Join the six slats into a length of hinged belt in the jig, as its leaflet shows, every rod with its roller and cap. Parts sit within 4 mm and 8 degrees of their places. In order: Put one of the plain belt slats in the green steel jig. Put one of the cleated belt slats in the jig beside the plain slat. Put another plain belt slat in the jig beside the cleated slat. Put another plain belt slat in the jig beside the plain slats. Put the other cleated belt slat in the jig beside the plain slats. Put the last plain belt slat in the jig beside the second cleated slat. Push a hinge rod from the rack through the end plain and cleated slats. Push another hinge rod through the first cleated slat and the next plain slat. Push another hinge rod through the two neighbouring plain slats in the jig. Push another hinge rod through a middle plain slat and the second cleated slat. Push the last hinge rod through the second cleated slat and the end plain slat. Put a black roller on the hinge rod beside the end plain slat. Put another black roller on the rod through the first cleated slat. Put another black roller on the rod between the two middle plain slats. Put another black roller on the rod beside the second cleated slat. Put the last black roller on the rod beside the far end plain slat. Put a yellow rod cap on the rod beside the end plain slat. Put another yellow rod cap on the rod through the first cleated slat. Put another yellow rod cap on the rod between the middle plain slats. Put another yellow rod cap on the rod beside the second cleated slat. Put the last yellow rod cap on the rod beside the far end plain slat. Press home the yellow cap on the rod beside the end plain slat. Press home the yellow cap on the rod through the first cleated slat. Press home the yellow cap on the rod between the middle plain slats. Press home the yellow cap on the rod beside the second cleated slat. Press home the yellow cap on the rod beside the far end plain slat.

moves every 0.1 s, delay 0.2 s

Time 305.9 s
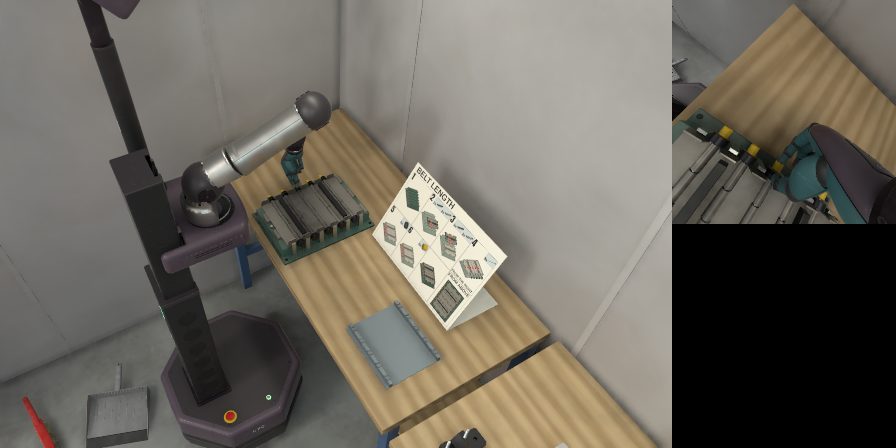C549 R467854606527585454458553573006t516531625i515562625m507544574r490540566l479539559e486734550

R525491515t498498500i499503501
R529498515i499503501e509515498
R523507512t499498500
R514512506
R506514501
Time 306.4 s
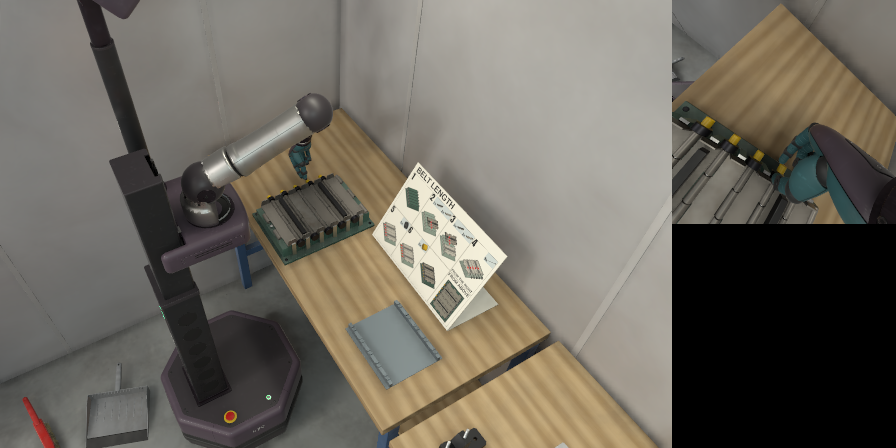C549 R475850611526585454458553573007t515531624i515563625m507544574r490540566l479539559e487734549

R502512499
R500510498
R500508498
R500506498
R501505497
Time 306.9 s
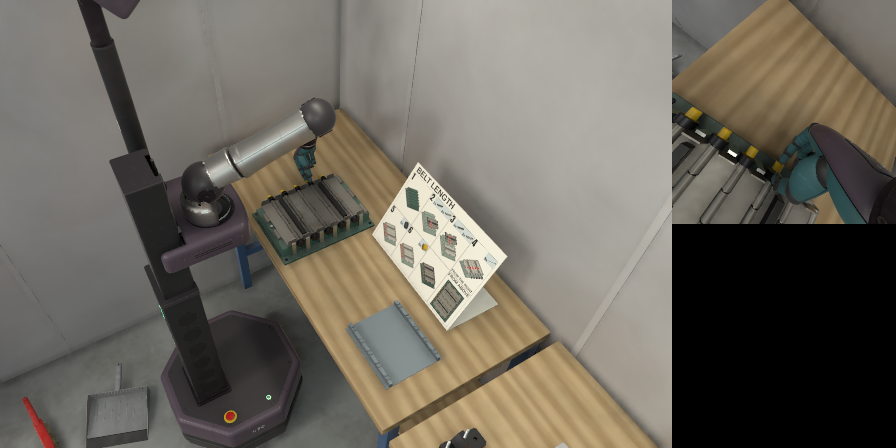C549 R477855612526585454458553573009t515529624i515563625m507544574r490540566l479539559e489739550

R502505495t500503500
R503504493
R504504491t500505500
R504504490t500505500
R504504491t501504500i500501500
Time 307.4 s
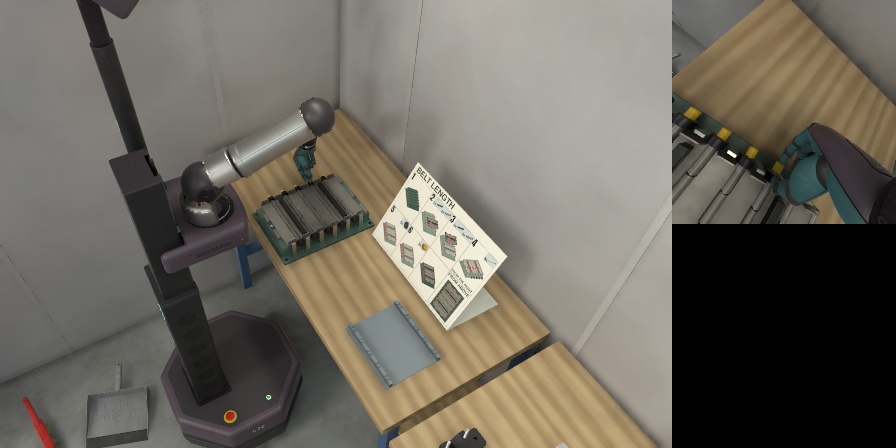C549 R478855612527584454458554573011t515527624i515563625m507544574r490540566l479539559e489740551

Rt501504500
R503505492i500499500
hold
hold
Ri500497500
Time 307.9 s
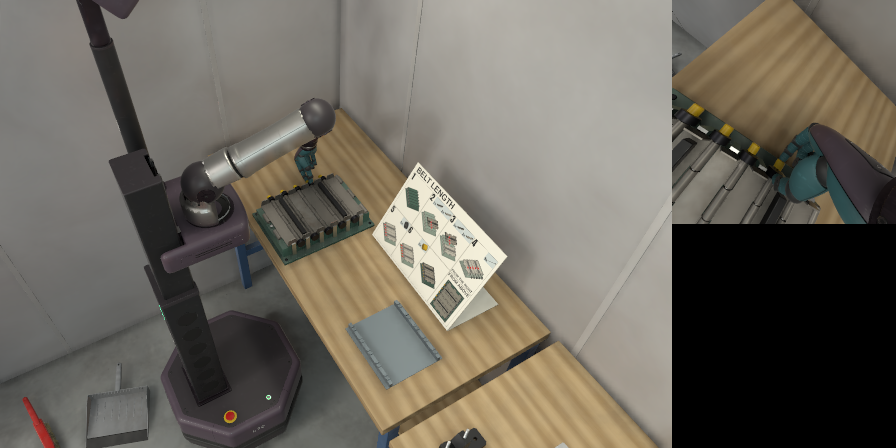C549 R478855611527585454458553573009t514531624i515566625m507544574r490540566l479539559e489739550

R502506494
Rt501501500
Rt502501500i501496499
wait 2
R502505494i500496500
R501504495
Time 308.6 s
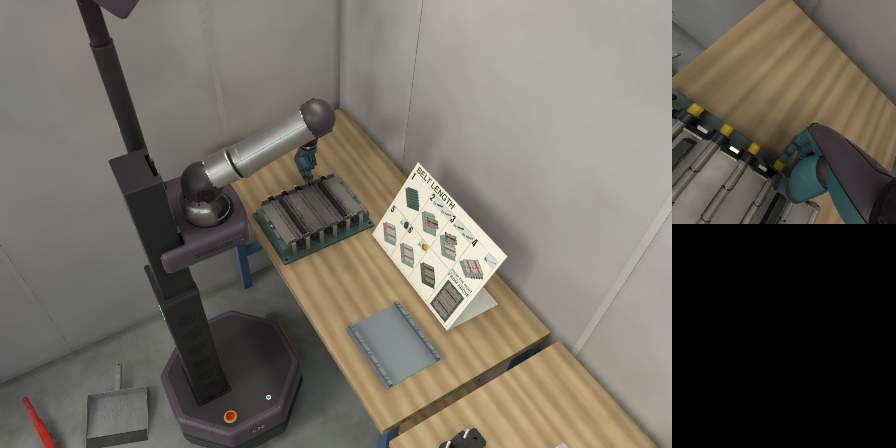C549 R478855611527585454458553573009t515530624i515565626m507544574r490540566l479539559e489739550

R500503497
R499501499i500496499
R498495501
R497488502
R502484505
R510483509t500500501i500499499e501500496
R521488513t499499500i500502500e504508499
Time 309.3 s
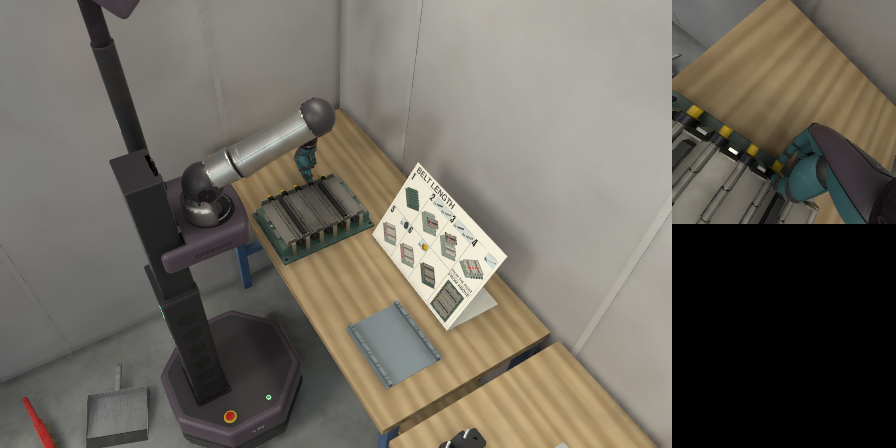C549 R478854612527585454458553573007t516531624i515562625m507544574r490540566l479539559e489739550

R528494516e507516501
R527502514i499503501e506516504
R519510508
R510513503t500499500i500501500
R503513500
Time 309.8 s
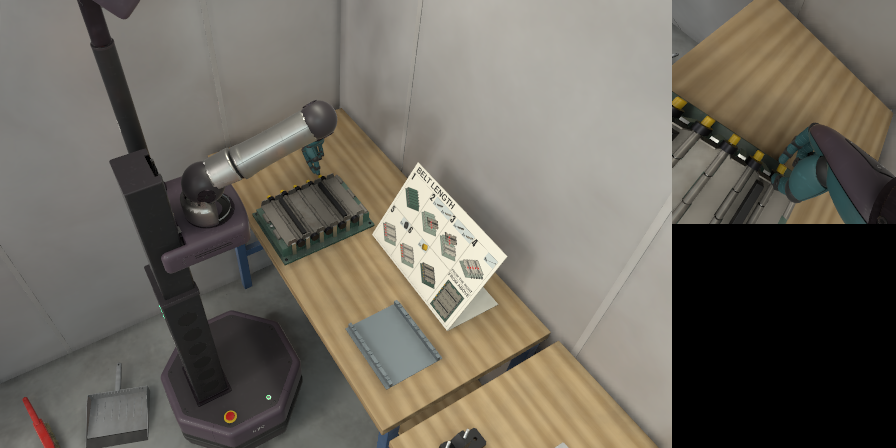C549 R486850617526585454458553573007t515530624i515563625m507544574r490540566l479539559e490741550

R501511499
R499510499
R500507498
R500505498t500501500
R502505495
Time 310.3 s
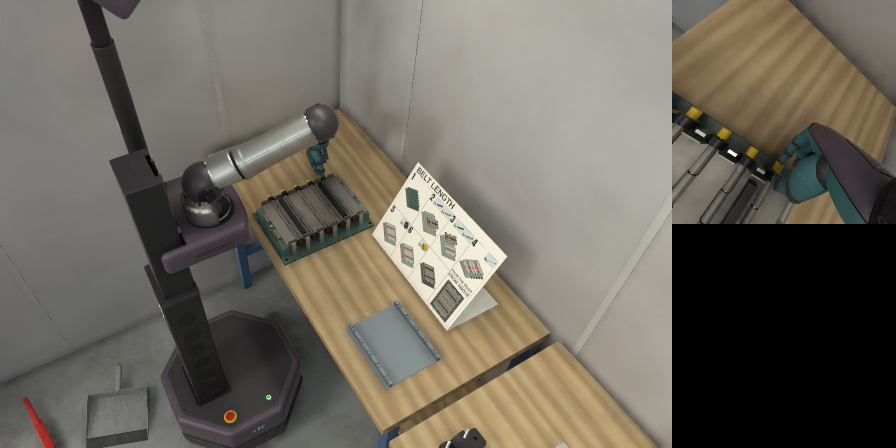C549 R488855619526585454458553573009t515529624i516563625m507544574r490540566l479539559e491745552

R503504493t500504499
R504504491
R504505490t501505499
R504505490t501504500
R504505491
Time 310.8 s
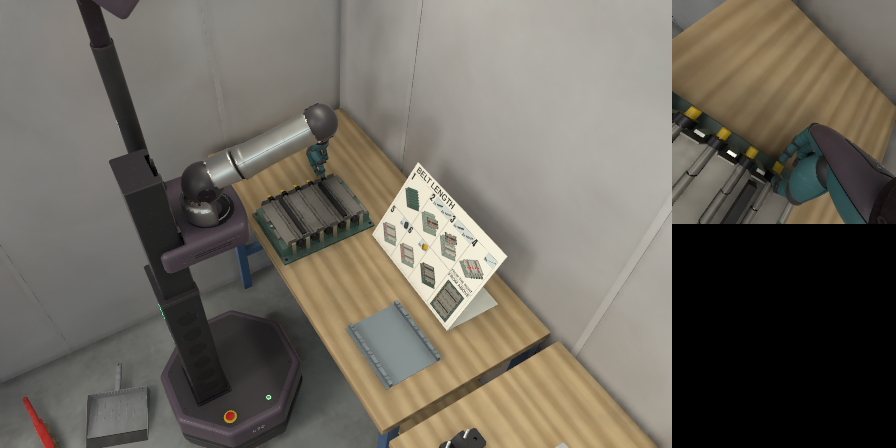C549 R488855619527584454458554573010t515528624i516563625m507544574r490540566l479539559e491745552

hold
hold
hold
Rt501501501i499497500
Ri500496500
hold
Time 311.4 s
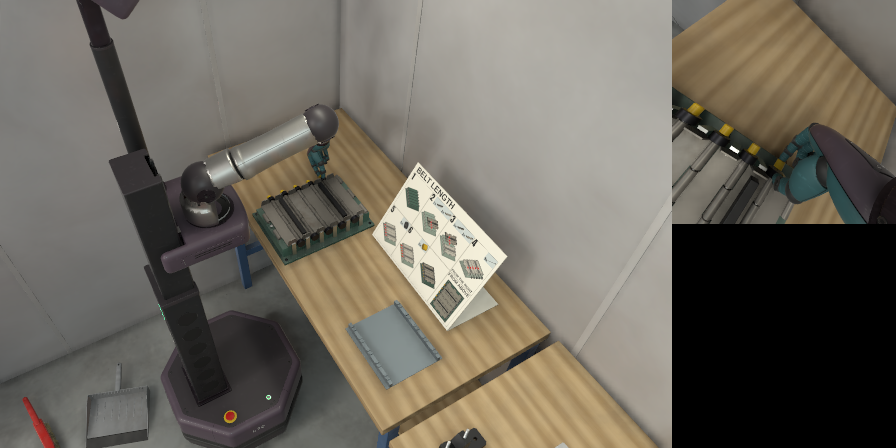C549 R489855617527585454458553573008t515531624i515566626m507544574r490540566l479539559e491745551

hold
Rt502500501i500495499
hold
hold
R502506493t502501500
R503507492i501494498
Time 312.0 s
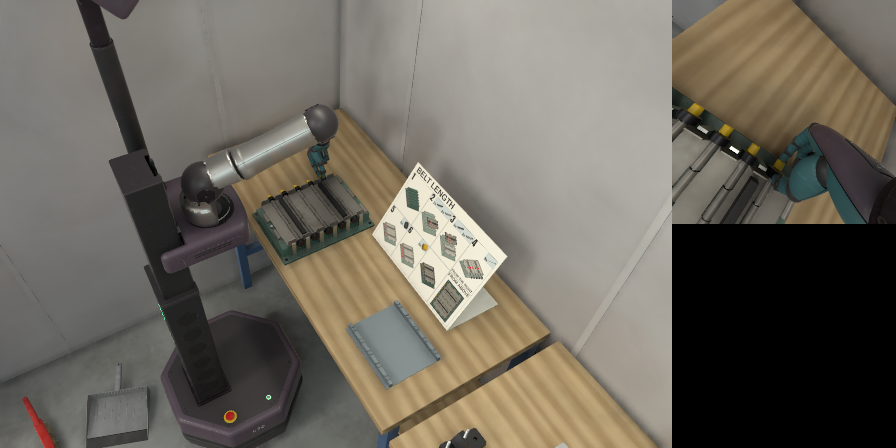C549 R489855618527585454458553573010t515529625i515565626m507544574r490540566l479539559e491745551

Rt502502499
hold
hold
hold
Rt502504500
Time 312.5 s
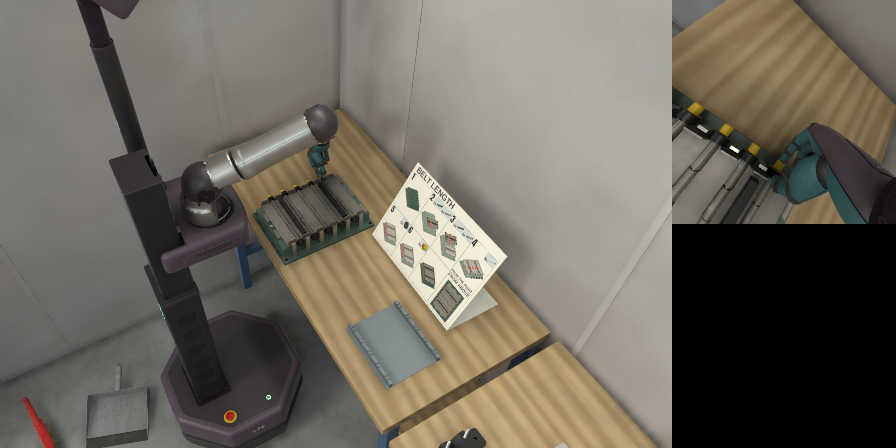C549 R489855617527585454458553573010t515528624i515564625m507544574r490540566l479539559e491745551

Ri500495499
Rt502505499
hold
Rt502505499
Rt502505500
R501505495t502506500
R500503497i500494499
R499501499
R498497500t502507499
R497492502t502505499i500497499
R493481503t502491500i500511500e498492497
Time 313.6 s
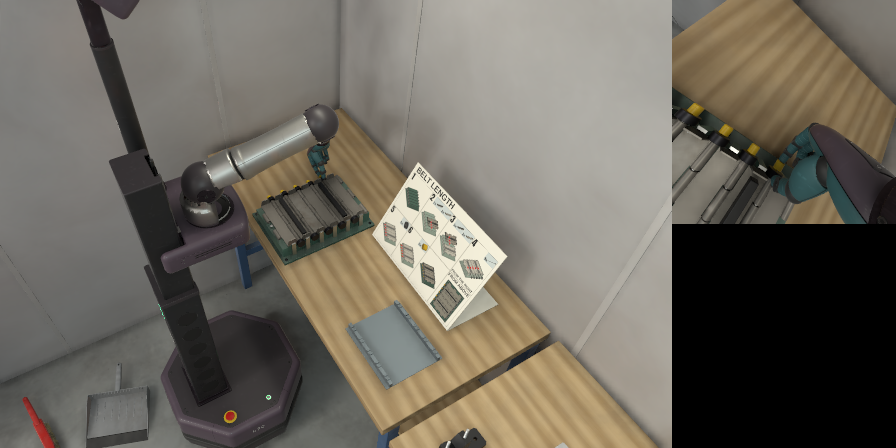C549 R489855618527585454458553573010t515528625i515564625m507544574r490540566l479539559e491745551

R488469503t501485500i500516500
R482459502t499484500i500516500
R477455500i500508500
R475457500t498496500
R476462500t499499500
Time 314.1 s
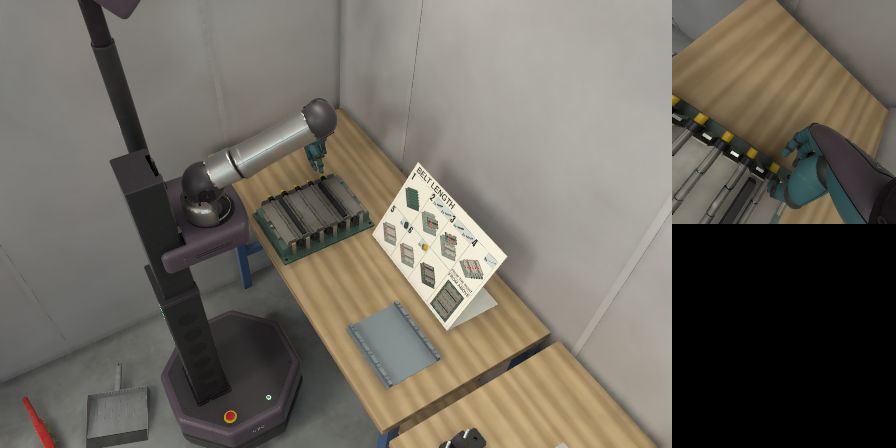C549 R486847619527585454458553574027t517518625i515577625m507544574r490540566l479539559e489740550

R482470499
R486478499
R492487499
Re501500498
hold
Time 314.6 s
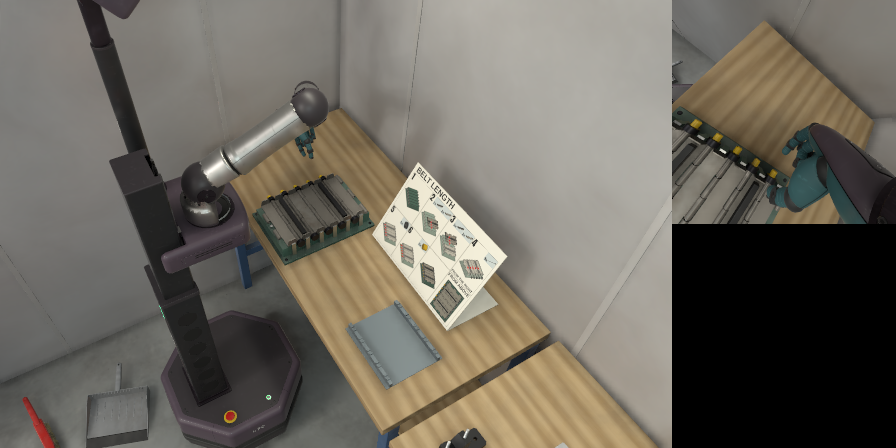C549 R477832620527585454458553574032t515514625i515579625m507544574r490540566l479539559e484729548

hold
R500499498
hold
hold
hold
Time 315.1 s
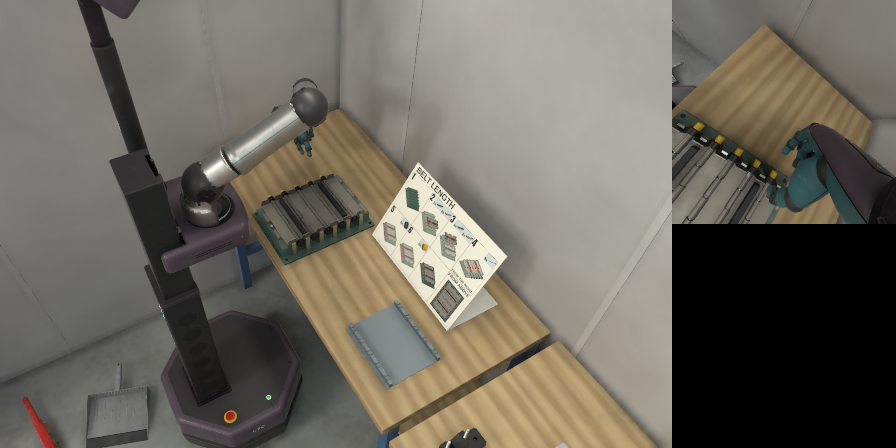C549 R476830620526585454458553573032t515514625i515579625m507544574r490540566l479539559e484729548

hold
hold
hold
hold
hold
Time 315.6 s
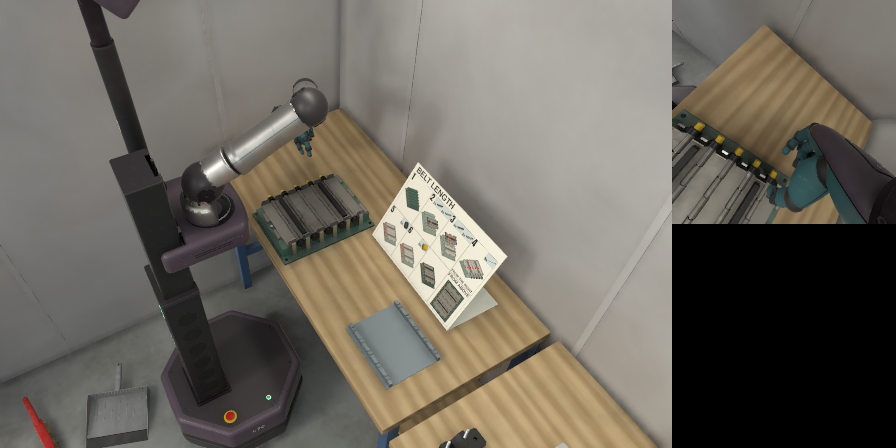C549 R476830620526585454458553573032t515514625i515579625m507544574r490540566l479539559e484729548

done
